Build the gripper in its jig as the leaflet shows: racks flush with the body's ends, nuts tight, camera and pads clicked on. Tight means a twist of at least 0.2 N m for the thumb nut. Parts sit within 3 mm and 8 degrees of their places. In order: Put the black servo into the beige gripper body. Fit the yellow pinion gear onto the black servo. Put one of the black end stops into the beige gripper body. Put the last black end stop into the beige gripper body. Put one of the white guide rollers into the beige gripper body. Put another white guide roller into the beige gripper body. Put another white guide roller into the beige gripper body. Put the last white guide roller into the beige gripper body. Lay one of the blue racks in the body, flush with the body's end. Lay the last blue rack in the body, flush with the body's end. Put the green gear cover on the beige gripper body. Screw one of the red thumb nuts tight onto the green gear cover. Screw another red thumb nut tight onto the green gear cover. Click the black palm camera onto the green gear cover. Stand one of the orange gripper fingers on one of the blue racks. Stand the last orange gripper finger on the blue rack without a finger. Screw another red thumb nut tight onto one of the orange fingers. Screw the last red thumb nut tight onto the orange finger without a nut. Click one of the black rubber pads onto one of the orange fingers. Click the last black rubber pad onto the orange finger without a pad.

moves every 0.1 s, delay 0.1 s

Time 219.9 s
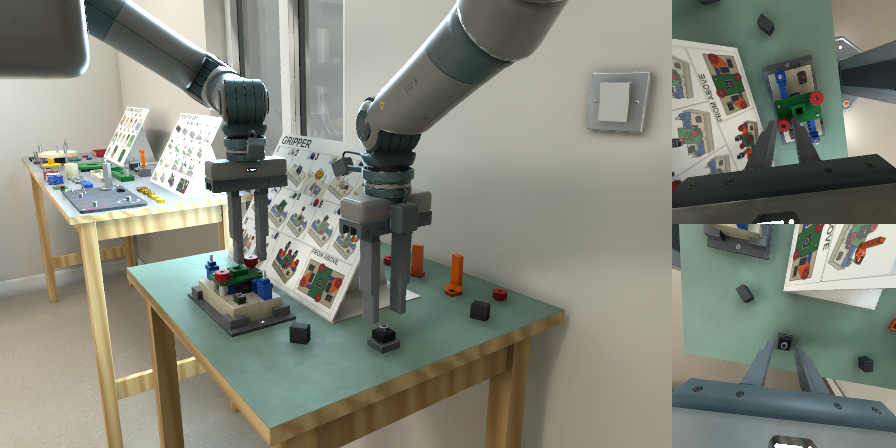C514 R517579424500600500580500560040e538468354 L463573468499600500423500436029e430499545

L498499500500431499500
R498499500 L498500500501434499500
L498500501501443499500e484525491
L499500501501457500500
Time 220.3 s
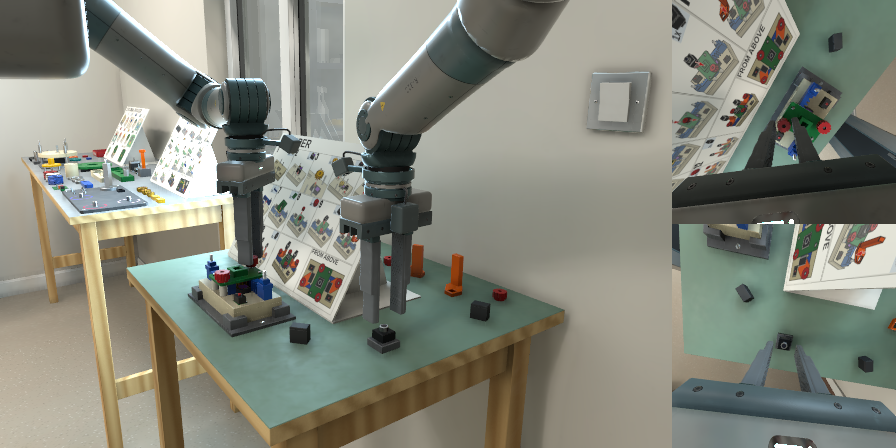C514 R517579424500600500580500560040e538468354 L463573468499600500490500401029e423510542

L499499501500474500500
L500499500
hold
hold
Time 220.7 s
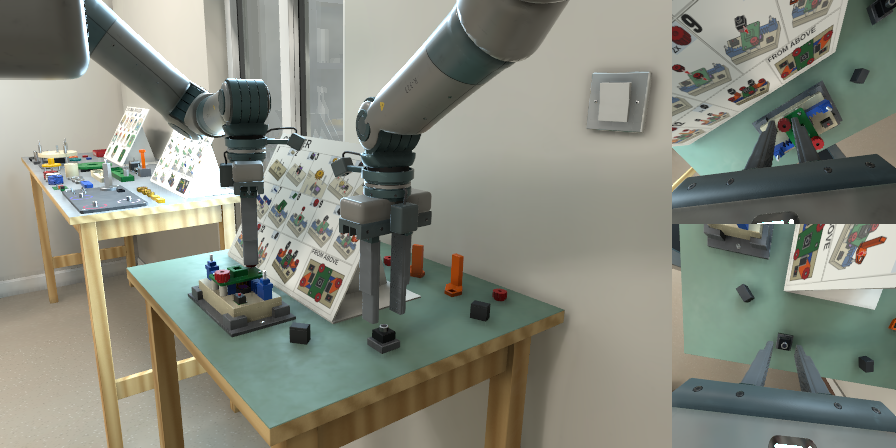C514 R517579424500600500580500560040e538468354 L463573468499600500520500402029e421512541

hold
L498499500500512500491
L498499500500525500500
L499499500500543500500
